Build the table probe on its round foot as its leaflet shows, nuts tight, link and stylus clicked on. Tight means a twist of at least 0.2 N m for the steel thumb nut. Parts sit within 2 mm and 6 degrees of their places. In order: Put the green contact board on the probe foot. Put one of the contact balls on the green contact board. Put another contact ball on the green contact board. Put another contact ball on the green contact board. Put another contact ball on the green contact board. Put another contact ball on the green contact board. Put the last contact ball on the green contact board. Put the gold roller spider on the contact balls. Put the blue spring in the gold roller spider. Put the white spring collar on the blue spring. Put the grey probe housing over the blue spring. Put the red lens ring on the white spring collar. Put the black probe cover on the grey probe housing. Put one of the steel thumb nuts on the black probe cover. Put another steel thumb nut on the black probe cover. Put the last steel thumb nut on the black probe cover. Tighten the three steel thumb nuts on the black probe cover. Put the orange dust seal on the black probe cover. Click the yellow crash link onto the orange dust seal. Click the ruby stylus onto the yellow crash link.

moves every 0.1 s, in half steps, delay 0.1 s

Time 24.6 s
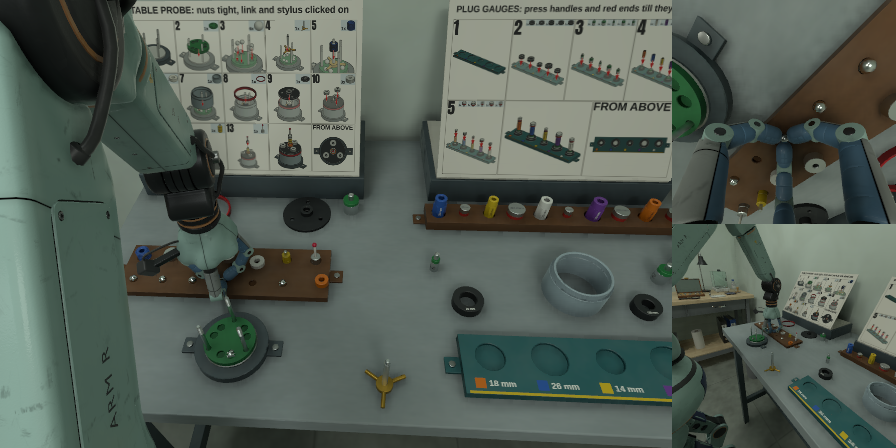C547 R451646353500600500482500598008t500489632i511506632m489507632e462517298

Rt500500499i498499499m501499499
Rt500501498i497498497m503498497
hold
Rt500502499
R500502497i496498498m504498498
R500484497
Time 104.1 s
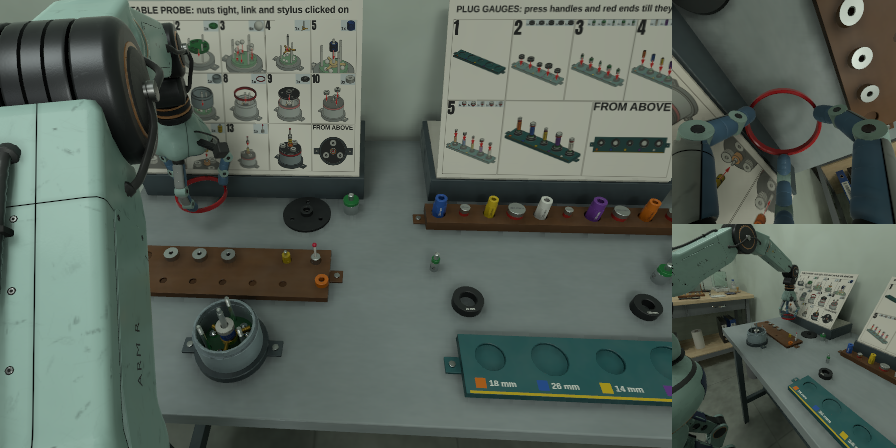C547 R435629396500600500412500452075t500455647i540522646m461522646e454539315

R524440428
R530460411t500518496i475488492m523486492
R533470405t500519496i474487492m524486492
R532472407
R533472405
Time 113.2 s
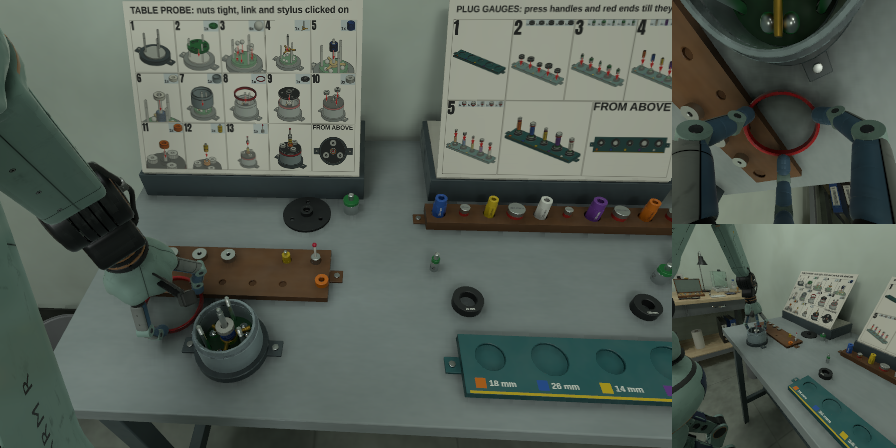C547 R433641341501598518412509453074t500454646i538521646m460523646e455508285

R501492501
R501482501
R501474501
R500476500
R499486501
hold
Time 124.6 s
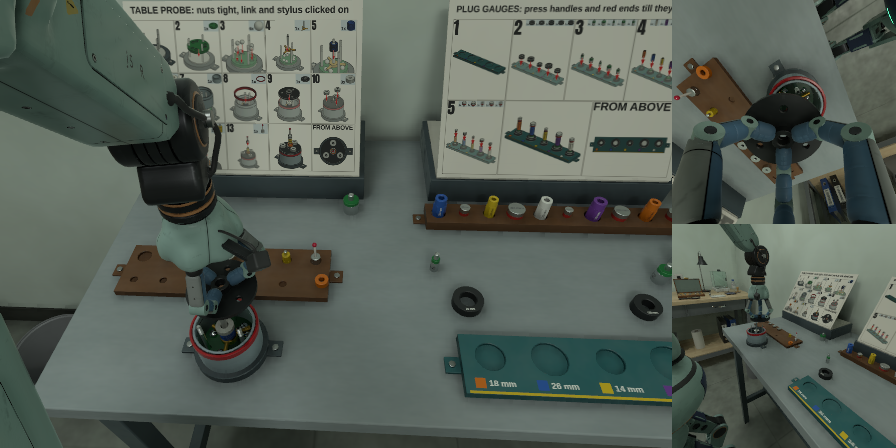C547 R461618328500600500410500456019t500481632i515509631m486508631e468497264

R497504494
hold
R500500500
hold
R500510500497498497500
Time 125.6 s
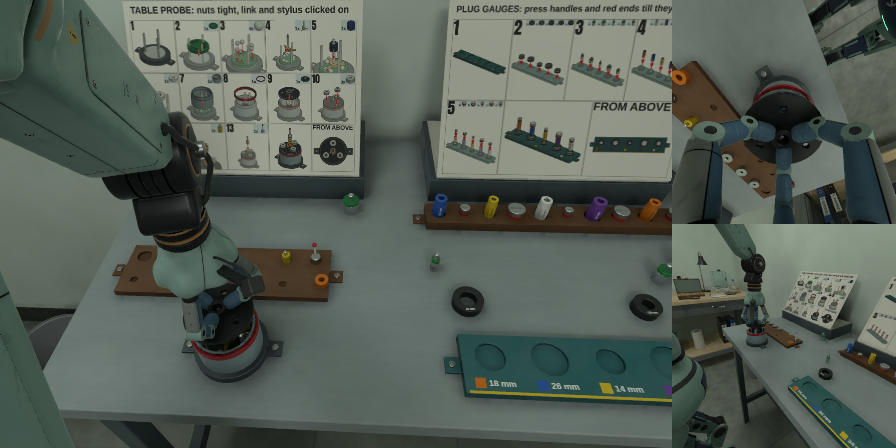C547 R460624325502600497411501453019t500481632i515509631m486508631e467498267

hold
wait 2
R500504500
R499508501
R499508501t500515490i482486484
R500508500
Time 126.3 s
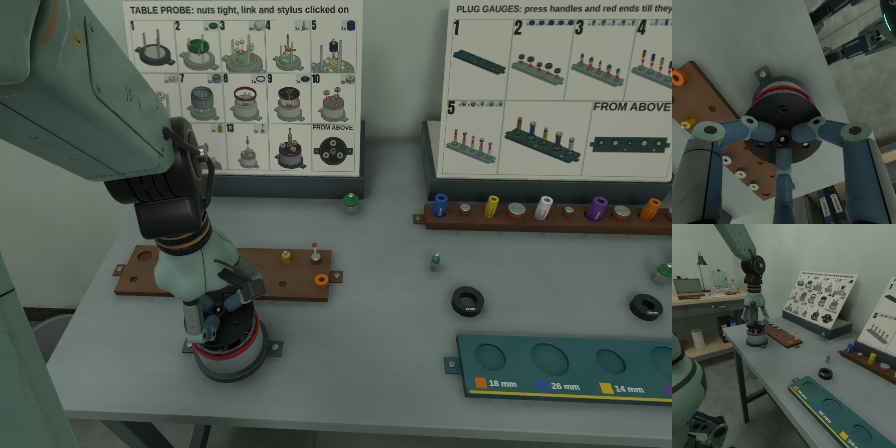C547 R459626325502600497411501454019t500481632i515509631m486508631e467499269

R501510499
R500510500
R500510500
R500510500
R499510499
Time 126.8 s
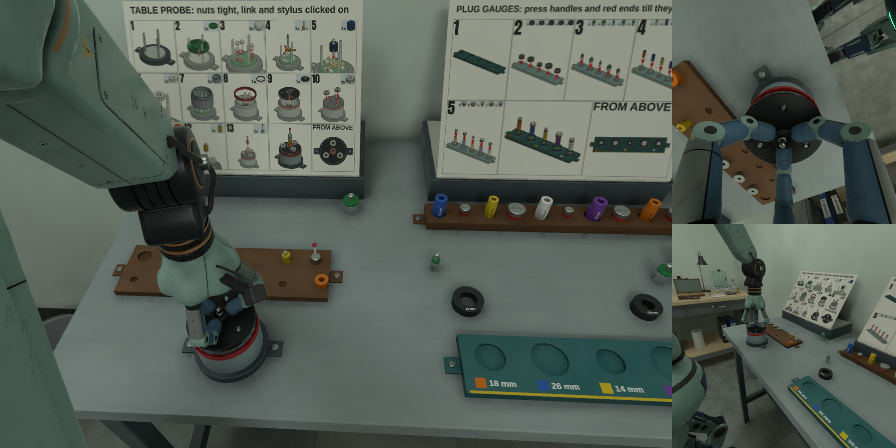C547 R459628325502600497411501454019t500481632i515509632m487508631e467500271

R499510499
R500510500
R500508500
R500506500
R500502500
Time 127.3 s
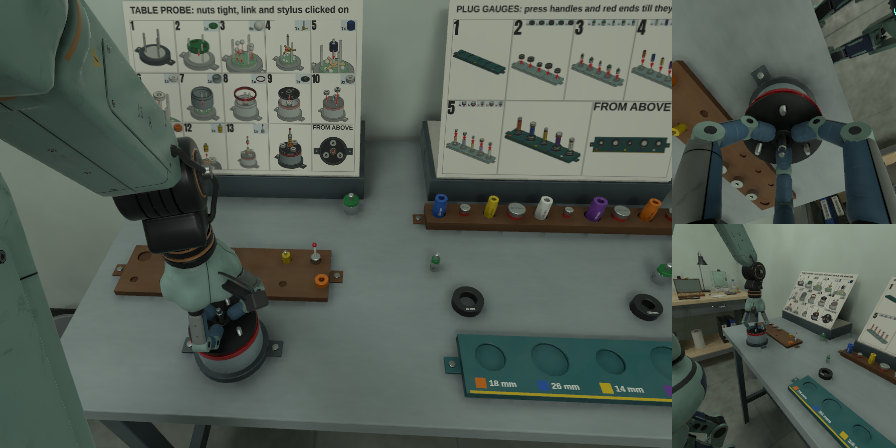C547 R459631325502600497411501454019t500481632i515509632m487508631e467501273

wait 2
Rt500508495i490492492m509495494
Rt500499500i499500500m501500500
Rt500498500i502501500m498501500
R500502500t500496500i504502500m496502500
Rt500494500i506503500m493504500
Rt500494501i506503500m492505501
Rt500494501i506503501m492505502
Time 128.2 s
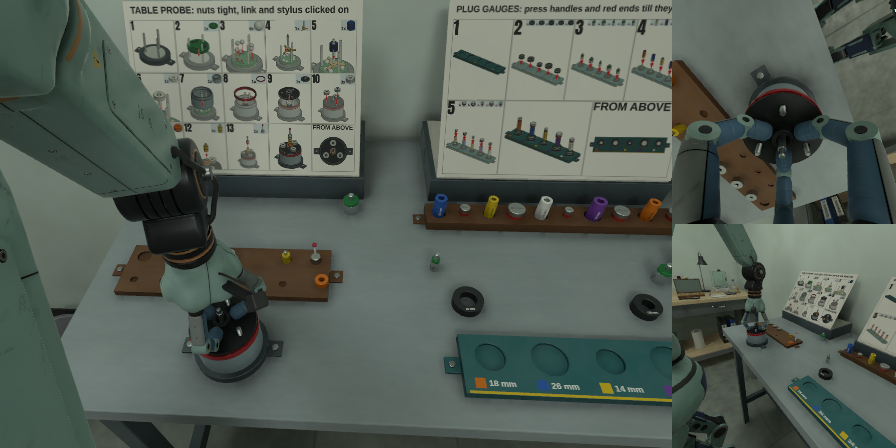C547 R459631325502600497411501454028t500476631i519511631m483510630e467501273

Rt500496502m493504503
R500492500t500495502i503502501m492504503
R500472500m495503502
R497450506501502499500t500499500i496498498m504497498
R496434513501506499500t500507497i487492493m515491492
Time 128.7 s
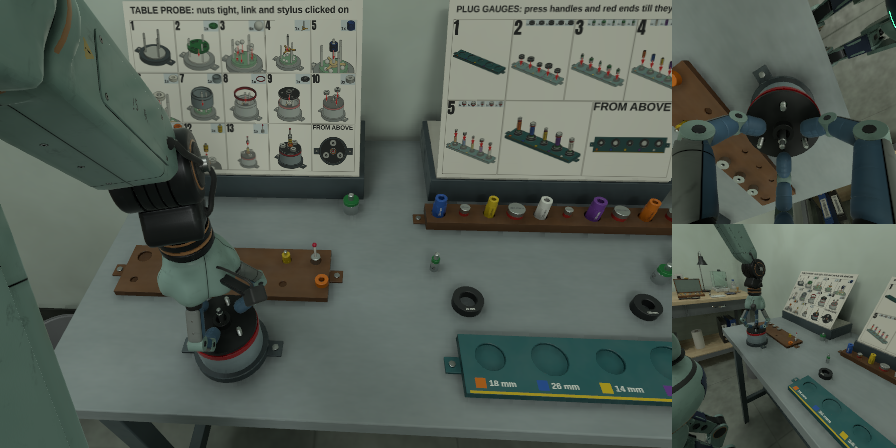C547 R459627325502600498411501454043t500470633i524514632m474515633e467500271

R491454534501514501500t500502499i499500500m502499500
R488498565501524501500t500503499i501500501m500500501
R487532586501532501500t500499501i507504504m494504504
R485542593501534501500
R484540592501534501500
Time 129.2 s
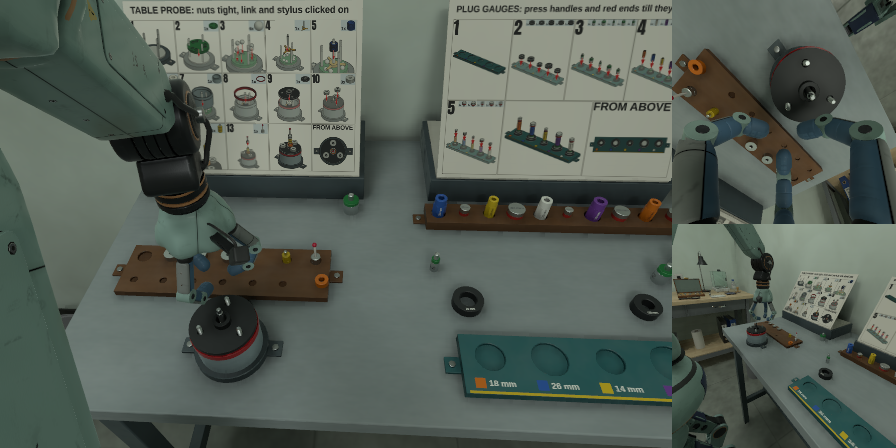C547 R456624341501600498404501473035t500474632i522512632m479512632e466502275

R483538588501534501500
R481542589504534501500
R483548585504530501500
R487550564504522501500
R494552531503512500500
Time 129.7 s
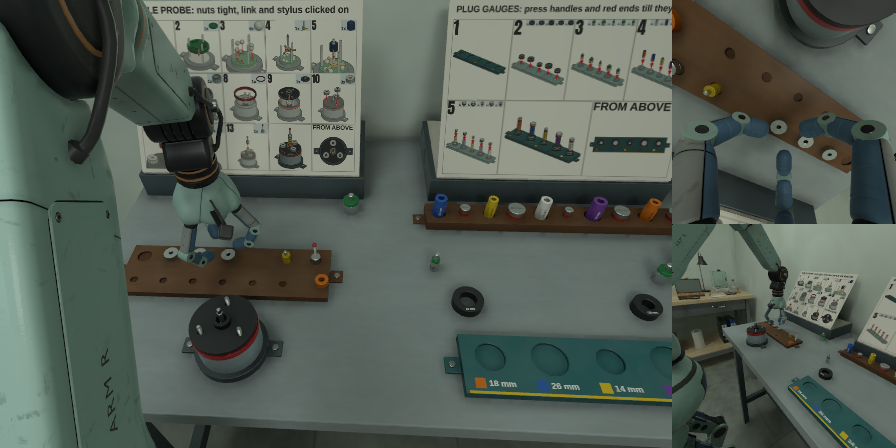C547 R452635364500600499400500502037t500473632i523513633m477513633e463516297

R500548508
R501538501
R501524499501500501500
R501510499
hold
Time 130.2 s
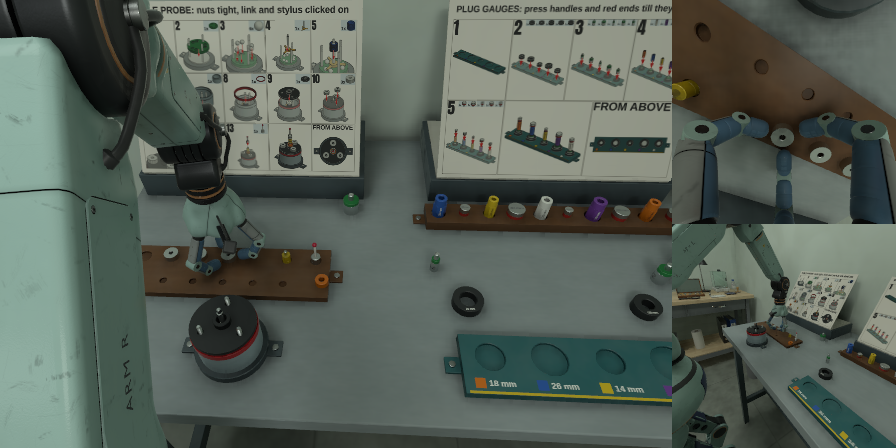C547 R451645366500600500400500505037t500473632i523513633m477513633e462522304

hold
R503500497
R506500494
hold
hold
Rt500506500i496498500m504497500
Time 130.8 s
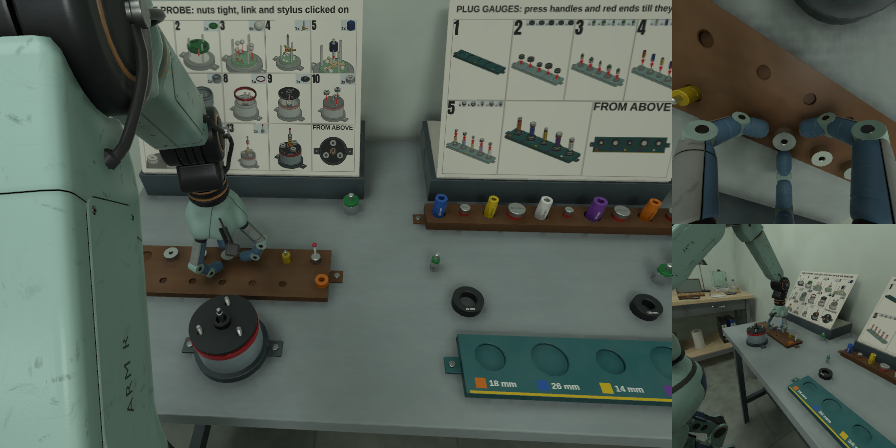C547 R452645365500600500400500505037t500473632i523513633m477513633e462522304

hold
Rt500506500i496498500m504497500
Rt500503500i496497500m505498500
Rt500503500i496497500m505498500
Ri496497500m505498500
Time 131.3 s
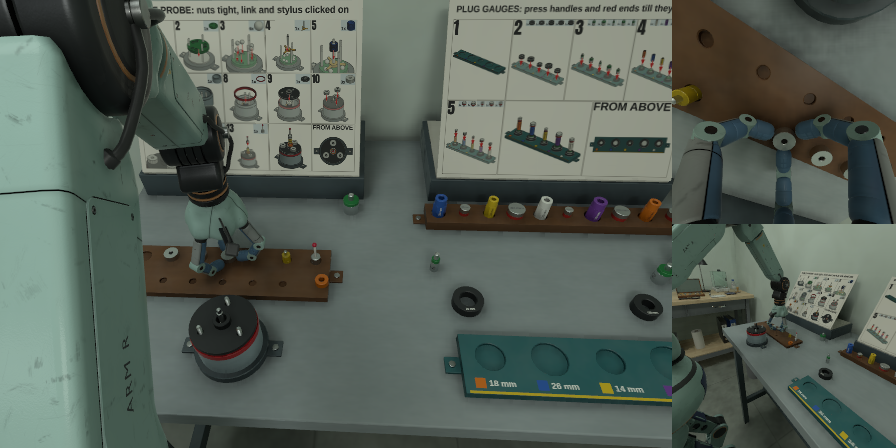C547 R452645365500600500400500505026t500480633i519511633m482510633e462522304

Rt500503500i495498500m500500499
Rt500500499i497499498m503498498
Rt500504497i492496495m509495494
Rt500506496i491495493m512493493
Rt500506496m511494493
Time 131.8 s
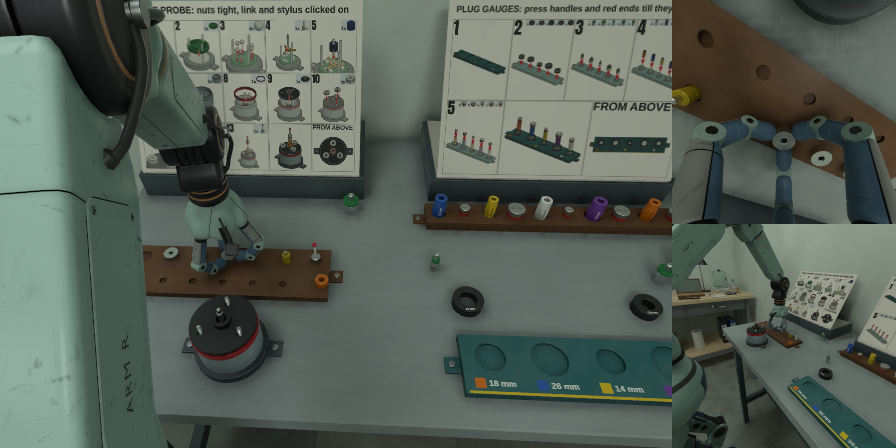C547 R452645365500600500400500505021t500481632i516509633m483509633e462522304

Rm510495494
hold
hold
R503478494500502500500
R504456484500508500500
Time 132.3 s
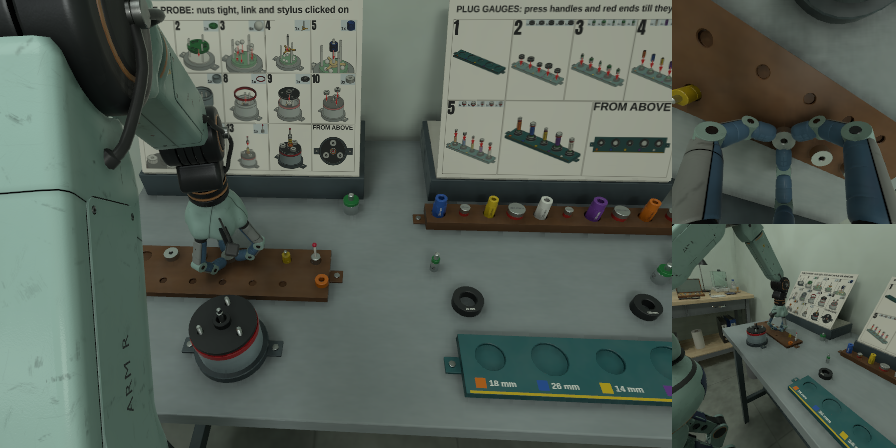C547 R452645365500600500400500505020t500482632i516508632m484509632e462522304

R510444462500518500500
R516442439500528500500
R520446424500534500500
R522454414499538499500t500506496i490495493m512494492
R519462414497540500500t500507495i489494492m513493491
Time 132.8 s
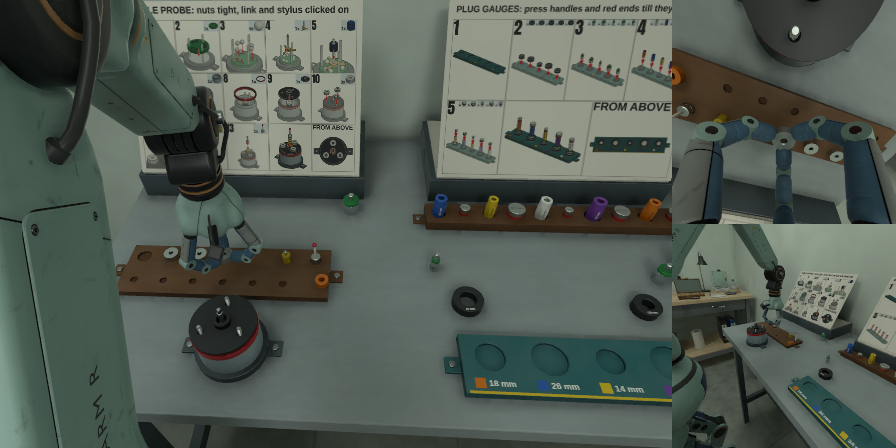C547 R456632353500600501403499525020t500482632i516508632m484509632e465510289

R517466418499540501500t500508496i488493492
R516480434499532501500
R513496453497522500500
R506502477t500506497i490495494m511494493
R500502494499502499500t500505497i492496495m509495494
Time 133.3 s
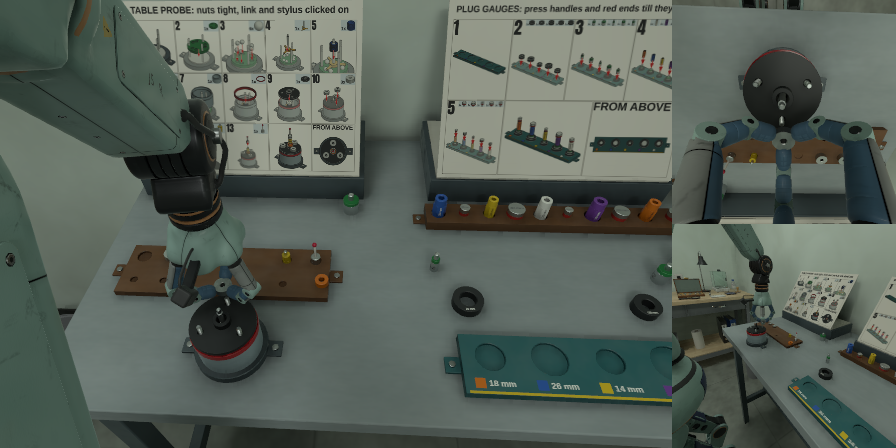C547 R460625334499600501415499553020t500482632i515508632m484508632e468501273

R500500500
hold
R500500500
R501504499
R500508497
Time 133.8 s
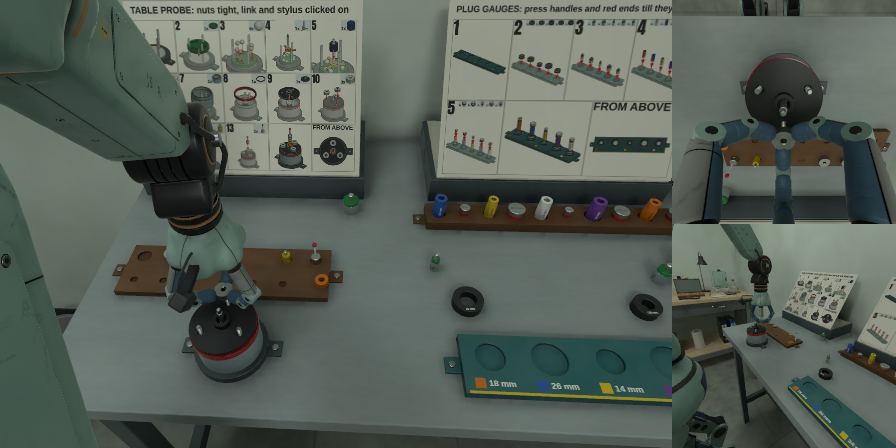C547 R460625333500600500416500554020t500482632i515509632m484508632e468500272

R500508497
R501508499
R500510500
R500512500
R500512500i492494495m511496494
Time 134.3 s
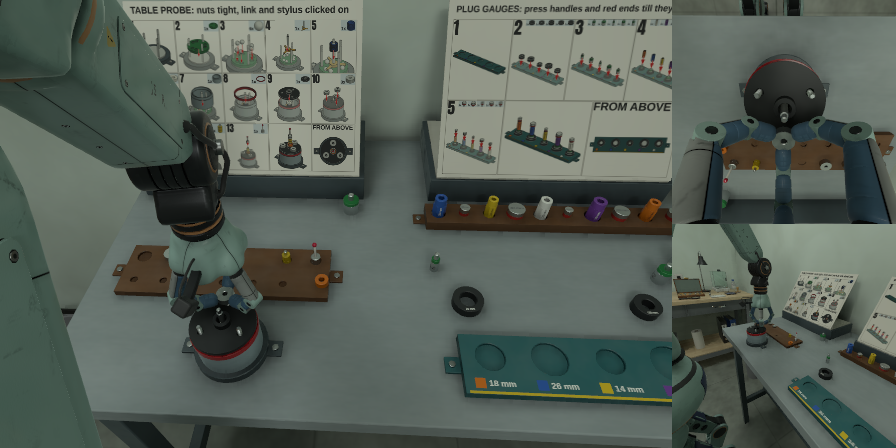C547 R460627333500600500416500554020t500482631i515509632m484508632e467501274

R499510499
Ri493495495m510496494
R500502497i492495495m511495494
Rt500506497i491494494m512494493
Rt500507496i490493493m513493492
R500500500t500508496i489493493m514493491
hold
Ri489493492
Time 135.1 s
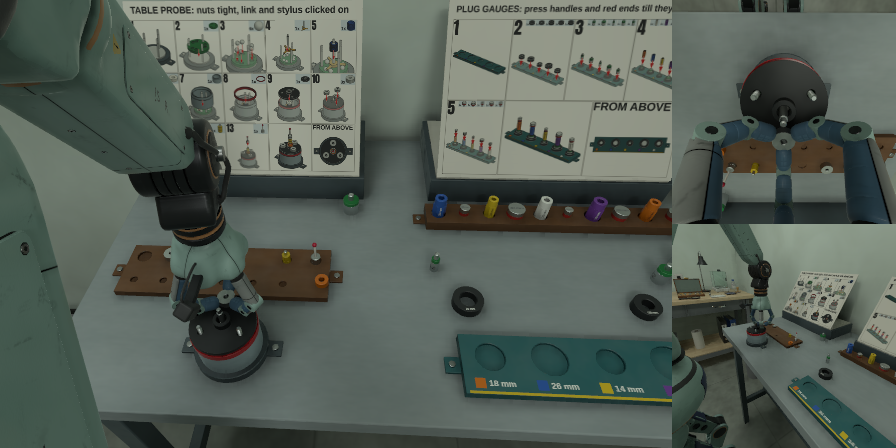C547 R460629333500600500416500554020t500482631i515508632m484509632e467502275

hold
Rt500507496i490494493m512494492
Rt500503498i496497497m505497497
Rt500499500i501500500m499500500
Rt500497500i502501500m498501500
Rt500496500i503502500m497502500
hold
Ri502501500
Ri502501500m499501500
R500498500t500497501i503502501m497502500
R500484500t500496501i504503501m496503500
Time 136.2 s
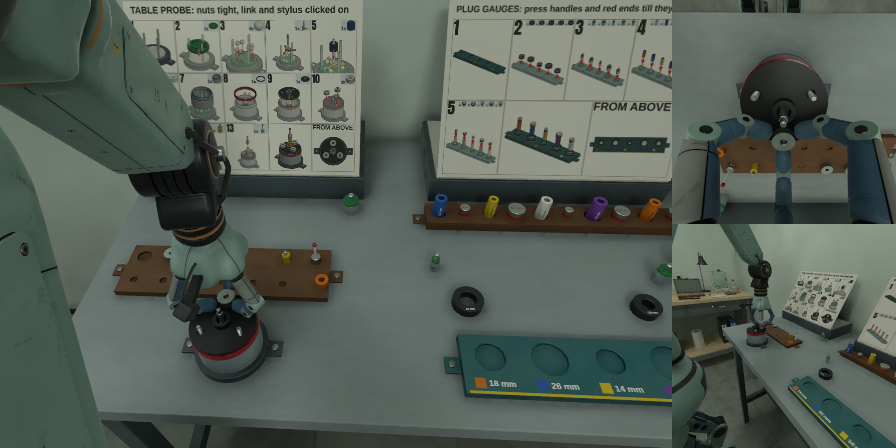C547 R460629333500600500416500554028t500477631i519510632m481511632e467502275

R499466501
R486468523500496500500
R469484554500490500500
R456506575500484500500
R449522582500482500500
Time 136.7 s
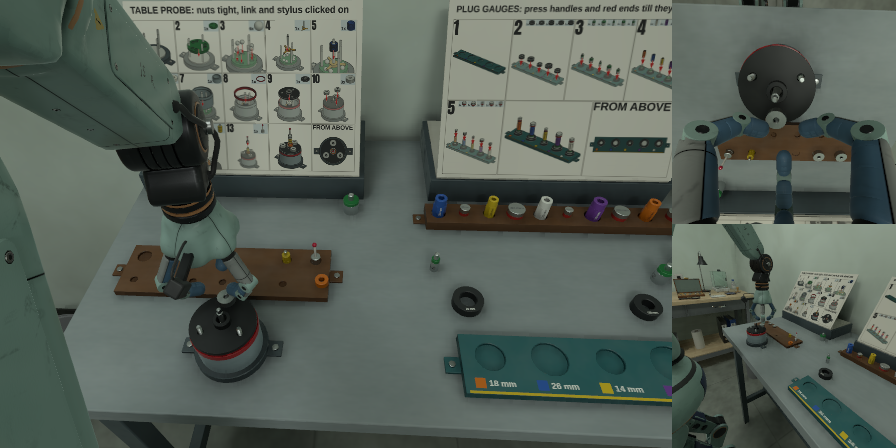C547 R457623338500600500414500551037t500474632i523513633m477513632e466502275

R447528583500482500500
R447530583501482501500
R452538579501484501500
R457548570501484501500
R471556548
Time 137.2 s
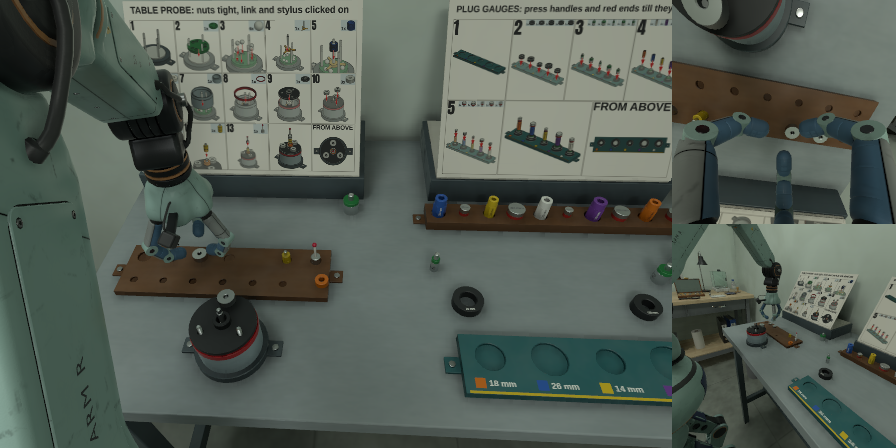C547 R443631360500600499407500536037t500473632i523513633m477513632e459514295

R490558518503496500500
R500550503
R501536499
R500520500
hold
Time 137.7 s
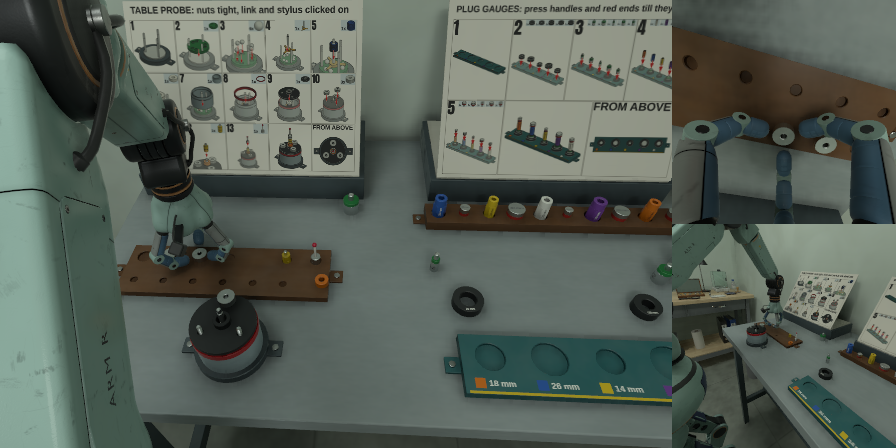C547 R439644366500600500405500531037t500473632i523513633m477513632e456524304

hold
R503500497
R503500497t500506500i496497500m504498500
hold
Ri495497500m504498500
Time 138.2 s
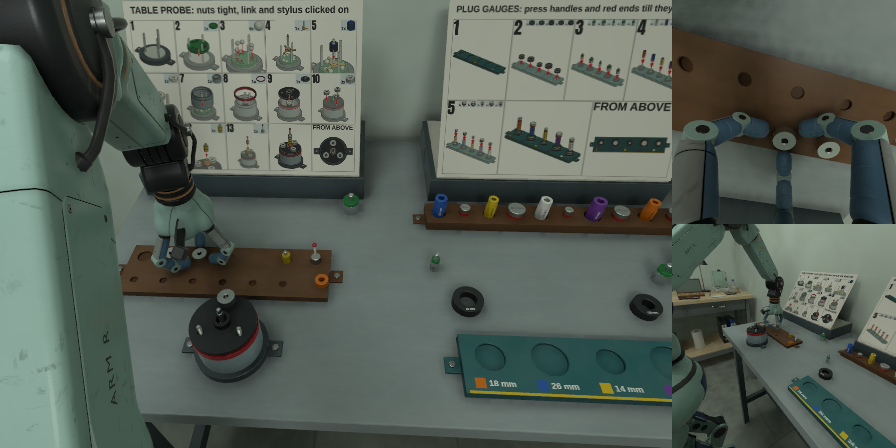C547 R440645366500600500405500532036t500474633i522513633m477513632e456524304

Rt500503500i495498500m504497500
Rt500502500i495498500m504497500
Rt500503500i495497500m504497500
Rt500503500i495497500m504498500
Rt500499500i499499499m501500500
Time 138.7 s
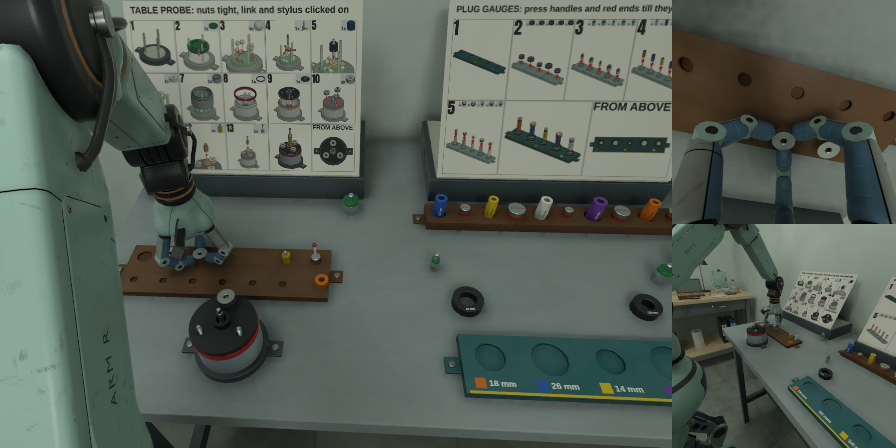C547 R440645366500600500405500532022t500481633i515509633m483509633e456524304

Rt500502497i494497495m506497496
Rt500506495i489494491m511494492
Rt500510494i486492490m514492490
Rt500509495i487493491m513493491
hold
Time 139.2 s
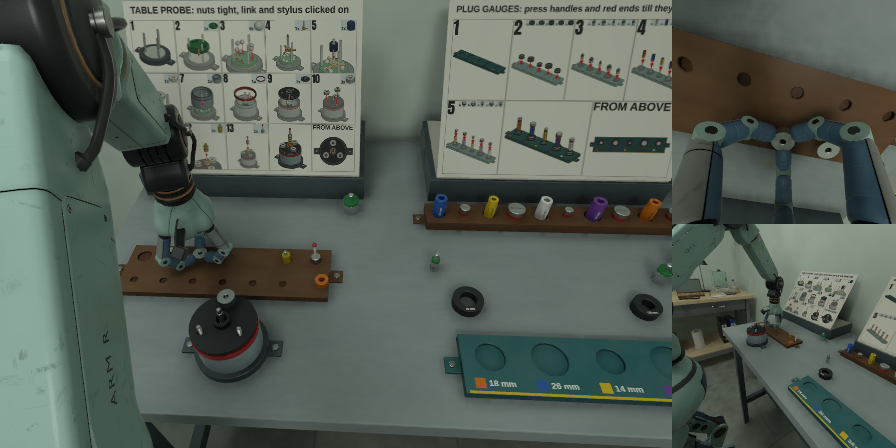C547 R440645366500600500405500532019t500482631i514508632m484508632e456524304

hold
R503472494500502500500
R506446486
R513432459500506500500
R522432434500510500500
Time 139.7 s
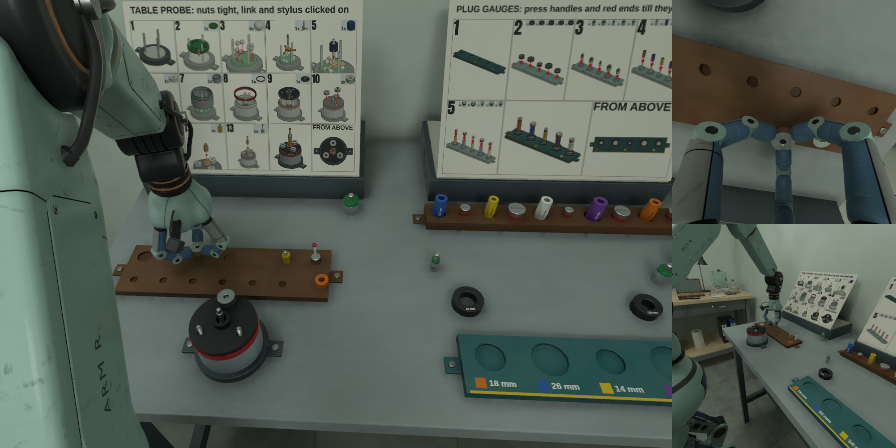C547 R441638364500600500406500533019t500482631i514508632m484508632e457520301

R526444415500514500500
R529458404497516500500
R529464401497516500500
R529464401497516500500
R529468398499516499500
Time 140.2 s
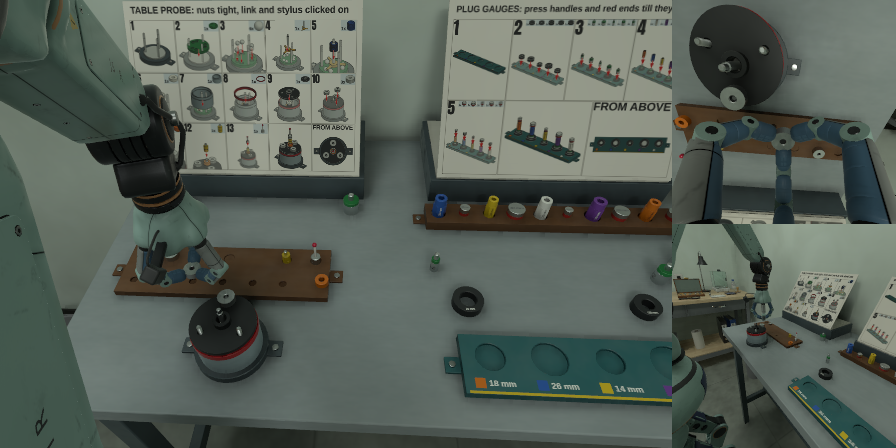C547 R448624340500600501411499546019t500482631i514508632m484508632e463504280

R525480405499516499500
R517506432497510500500
R510528462497506500500
R504526487
hold
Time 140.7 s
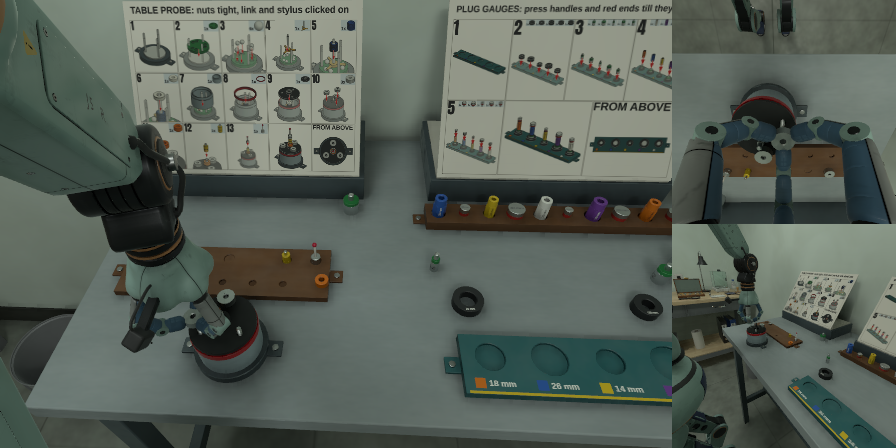C547 R453625321500600500416500554019t500482631i514508632m484508632e467497264

hold
hold
R500502500
R500506500
R501508499
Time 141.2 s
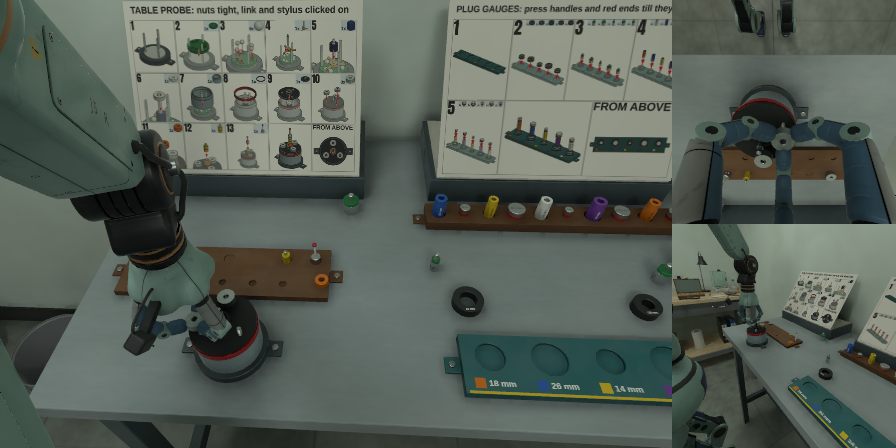C547 R453625321500600500416500554019t500482631i514508632m484508632e467498265

R501510499
R500510500
R499512501
R500512500
R500512500
